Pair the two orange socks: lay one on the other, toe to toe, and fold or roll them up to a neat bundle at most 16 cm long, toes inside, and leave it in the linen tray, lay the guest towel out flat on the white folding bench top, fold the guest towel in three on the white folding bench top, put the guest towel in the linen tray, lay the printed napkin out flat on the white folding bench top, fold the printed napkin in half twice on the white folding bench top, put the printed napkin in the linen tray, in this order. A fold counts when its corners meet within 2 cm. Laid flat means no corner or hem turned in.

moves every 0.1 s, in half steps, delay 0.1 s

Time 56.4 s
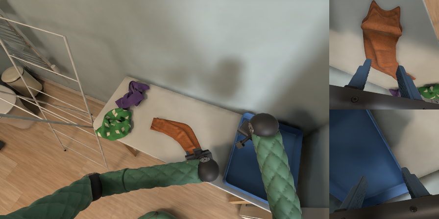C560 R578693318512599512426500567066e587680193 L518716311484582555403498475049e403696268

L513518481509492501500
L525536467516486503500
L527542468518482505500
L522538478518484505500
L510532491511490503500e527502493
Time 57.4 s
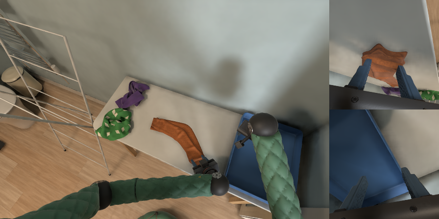C560 R578693318512599512426500567066e587681193 L524733305474573563408500462049e413699260

hold
hold
L497502499
hold
L497502499
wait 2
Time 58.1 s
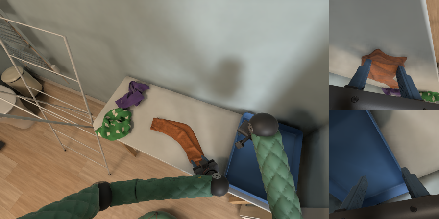C560 R578693318512599512426500567066e587681193 L524734305474573563408500462049e413699260

L497502499499500498492
hold
hold
L497502499498500501500
L497502499498500501494
hold
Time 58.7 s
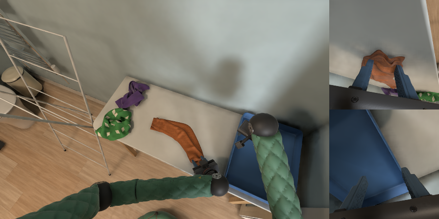C560 R578693318512599512426500567066e587681193 L525734305473573563408500462035e413699260

L497502499499500498494
hold
L496502499
L496502499500500500493
hold
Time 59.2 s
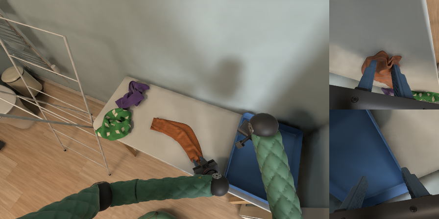C560 R578693318512599512426500567066e587681193 L524734305474573563408500462023e413699260

hold
L497502499498500501493
hold
hold
L497502499499502498494
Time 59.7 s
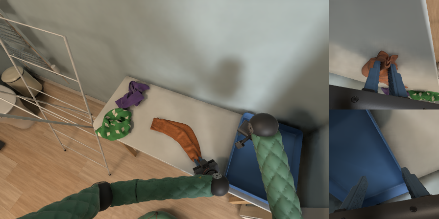C560 R578693318512599512426500567066e587681193 L525734305473573563408499462017e413699260

hold
hold
L497502499498500501496
hold
hold
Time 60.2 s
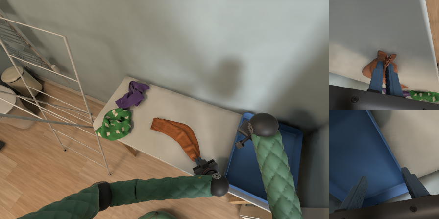C560 R578693318512599512426500567066e587681193 L525734305474573563407499462007e413699260

hold
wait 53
L496494501490500495500
L495486504480500490500e497498505
L495480504475500489500
L495478504475500489500
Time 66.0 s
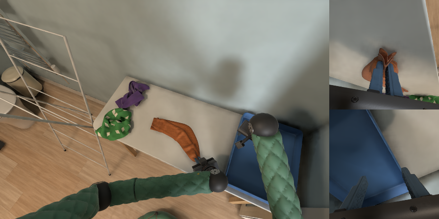C560 R578693318512599512426500567066e587681193 L524732306478581554407500462007e411699260

L493480504475500489500
L494482506476500491500
L493482511476500491500
L494482513476500491500
L492484513475500489500
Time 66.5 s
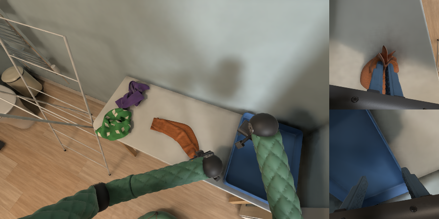C560 R578693318512599512426500567066e587681193 L523727308485593534407499462007e410699258

L491486511475500489500
L490486514475500489500
L490486514476500491500
L492488513476500491500e509496510
L492488515475500489500
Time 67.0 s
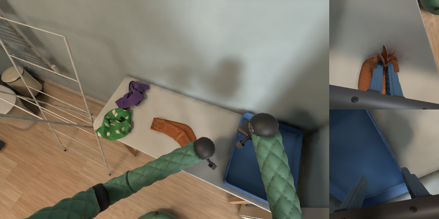C560 R578693318512599512426500567066e587680193 L521724312494599512407499462007e411700258

L491488518475500489500
L490490516476500491500
L490490516478500490500
L490492516478500490500
L491494518475500489500
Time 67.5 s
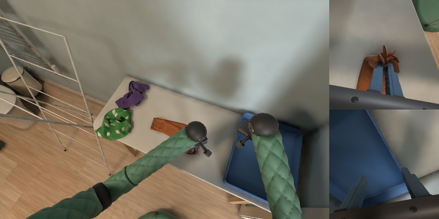C560 R578693318512599512426500567066e587680193 L519722317503599491407500463007e413699258

L491496518475498489500
L491498518475500489500
L490500516476500491500e504490532
L490502516476500491500e490484547
L487502519475500489500e483482552
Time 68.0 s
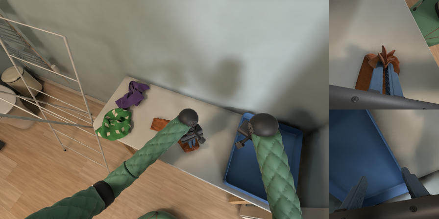C560 R578693318512599512426500567066e587681193 L518723321512594468407499462007e413698263

L489502516475500489500e485480551
L490504514476500491500e486480549
L492504515476500491500e488480548
L494506513475500489500e488480546
L493508511477500488500e489480544
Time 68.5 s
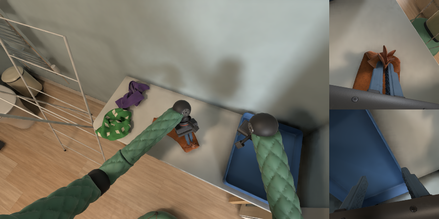C560 R578693318512599512426500567066e587681193 L516724326520583448407499463007e407693274

L492510509477500488500e490480541
L494510506475500489500e494480540
L493510504475498489500e496478539
L494510502475498489500e499480536
L494512502476500491500e504480537
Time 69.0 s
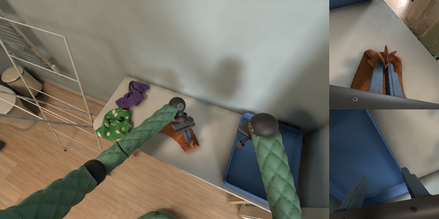C560 R578693318512599512426500567066e587680193 L515728328528567431407500462007e403689282

L498514501476500491500e508480537
L499514498478500490500e511480532
L498508501487500492500
hold
hold
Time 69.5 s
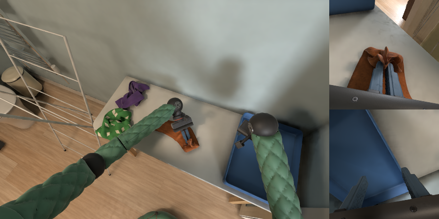C560 R578693318512599512426500567066e587681193 L515731328531554422407500463007e403686287

hold
hold
hold
L498498501
L497500503
hold
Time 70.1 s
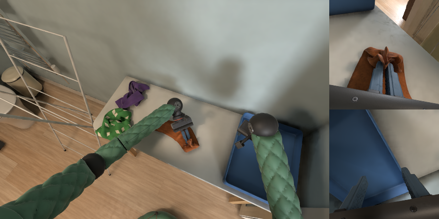C560 R578693318512599512426500567066e587681193 L514731329531554422407500463007e403686287

L498498501
hold
hold
L496498506
L494498515
L493496517
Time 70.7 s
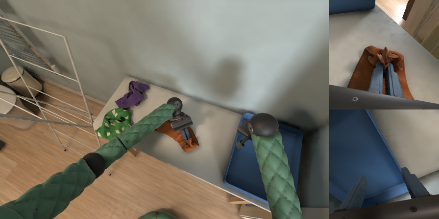C560 R578693318512599512426500567066e587681193 L514731330531554422407500463007e403685288

L492496513
L493496511
L494496506500500500505
hold
L497498499500500500509
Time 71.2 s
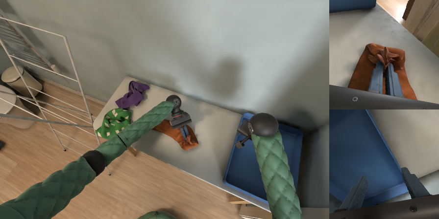C560 R578693318512599512426500567066e587681193 L513731333531554422407500463012e403685290

hold
L499496498500500500508
hold
L497496499500500500508
L497498499
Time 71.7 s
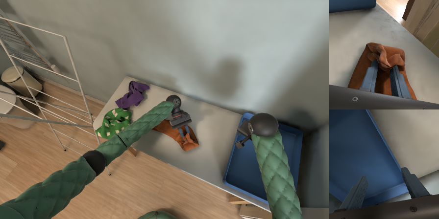C560 R578693318512599512426500567066e587681193 L513731333531554422407500463032e403685290

L497498499500500500508
hold
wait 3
L497492509
L495486518e505478534
L491480524e499470542
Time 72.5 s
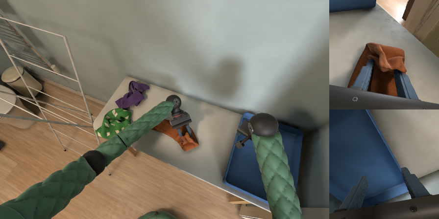C560 R578693318512599512426500567066e587681193 L513730335531554422407500463040e403683292

L488480521e499474536
L487480517
L485480513503500501504
L487478511512500504500
L486478509524500509506
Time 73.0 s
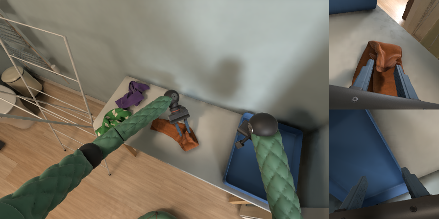C560 R578693318512599512426500567066e587681193 L510726340531555423407500463044e399679297

L485476507529500512500
L486472509529500512504
L484472509529500512500
L485470507529500512505
L484468508529500512500
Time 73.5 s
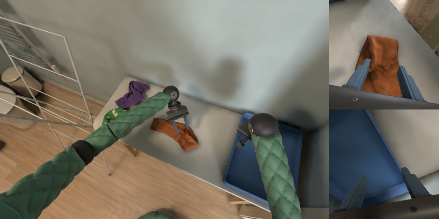C560 R578693318512599512426500567066e587681193 L506720342524577440407500463058e389676301

L483466506527500512504
L481464506529500512500
L484462503528500510504
L483458499529500512500
L484458497527500512500
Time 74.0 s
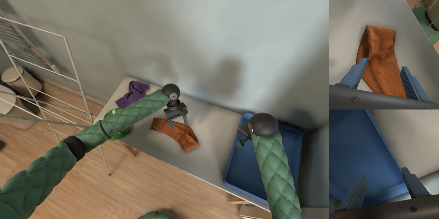C560 R578693318512599512426500567066e587681193 L502711344515592463407500462066e382671304

L489470497517500507500
L495488497
hold
hold
L513508481513500506503
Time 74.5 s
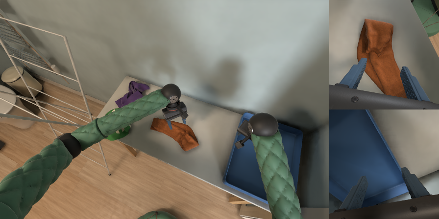C560 R578693318512599512426500567066e587681193 L500706344511596473407500462066e380670306

L529516465527500510497
L537518458533500512500
L535518465532500515492e539500508
L531520467532500515500
L529522467532500513500
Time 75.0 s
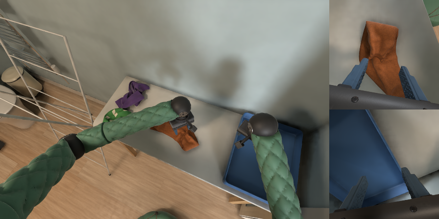C560 R578693318512599512426500567066e587681193 L508711336501600496408499462061e387671306

L524522471532500513500
L524520475533500512496
L522518476533500512500
L518518477533500512500
L513518483532500513500
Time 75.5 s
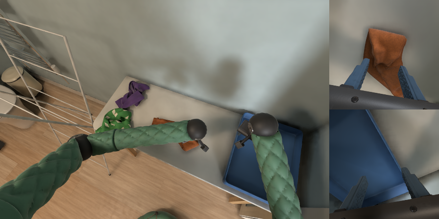C560 R578693318512599512426500567066e587681193 L515718329489596526408500462057e396673305

L510518491532500513496
L505518496533502512500
L502516499532500513500e532494508
L498518501518500509500
L497522499
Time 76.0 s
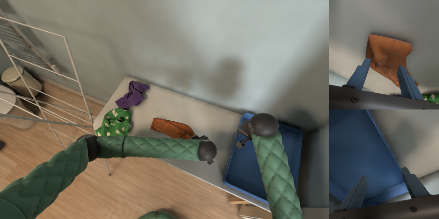C560 R578693318512599512426500567066e587681193 L517723327478583552408500462053e403673305

L497522499
L499524498
L499524498
L499522496
L497522497
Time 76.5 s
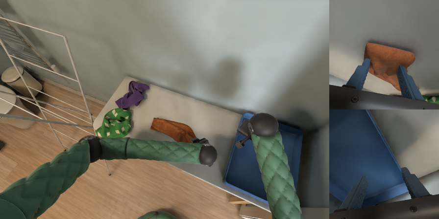C560 R578693318512599512426500567066e587681193 L517730327478583552408499462053e403675303

L496522499e506502498
L496514499
hold
hold
hold
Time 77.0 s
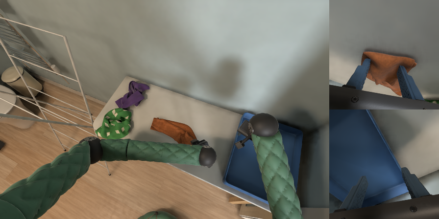C560 R578693318512599512426500567066e587681193 L517733327478582552407499462053e404675303

hold
L497502499501500497490
L496502499501500497490
L496504499
L498504501499500498503
L498504501499500498496
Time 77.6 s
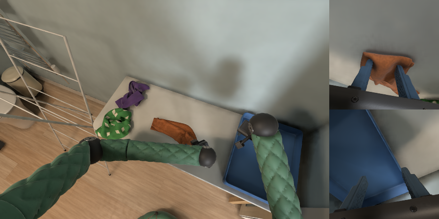C560 R578693318512599512426500567066e587681193 L517733327478582552407499462046e404675303

hold
hold
hold
L496504501499500498490
L496504501499500498490
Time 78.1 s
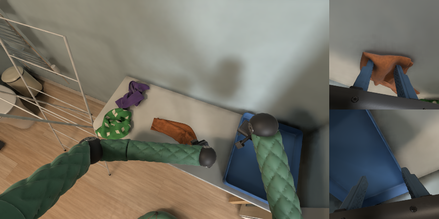C560 R578693318512599512426500567066e587681193 L517733327478582552407499462030e404675303

L498504501501500497495
hold
L498504501499500498492
hold
L498504501499500498492
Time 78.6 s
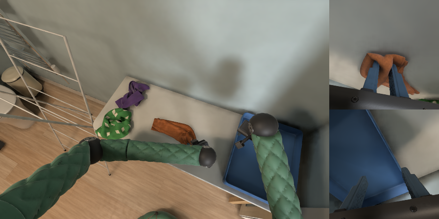C560 R578693318512599512426500567066e587681193 L517733327478582552407499462019e404675303

hold
L498504501499500498493
L496504501499500498493
L496504501500500500495
L496504499500500500495
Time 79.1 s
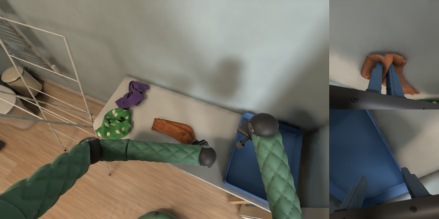C560 R578693318512599512426500567066e587681193 L517733327478582552407499462008e404675303

hold
hold
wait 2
L494494502492494494500
L492484502484488490500
L491478505479486488500
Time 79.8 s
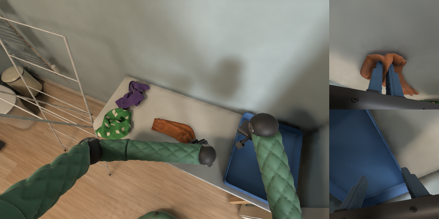C560 R578694318512599512426500567066e587681193 L517732327479586547409500459008e402676302

L491474505479486488500e492498501
L489474506480486490500
L490474508480486490500
L488476508479486488500
L485476511481486487500
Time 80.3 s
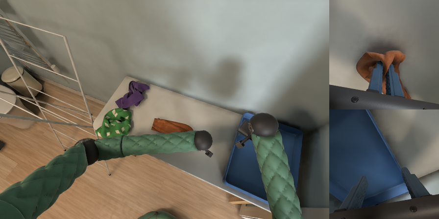C560 R578693318512599512426500567066e587681193 L515726329483595527415500448008e398677301

L481478513481486487500
L481480513480486485500
L480482515480486485500
L478484516480486485500
L478486516482486485500
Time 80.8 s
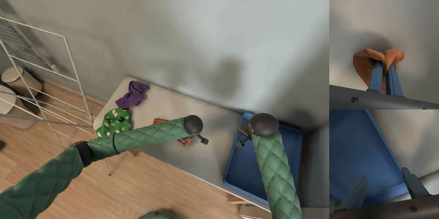C560 R578693318512599512426500567066e587681193 L510721333494600507422500437008e391678298

L480486515484486484500e480500496
L480486517484486484500
L477490518482486485500
L474492517482486485500
L474492517484486484500
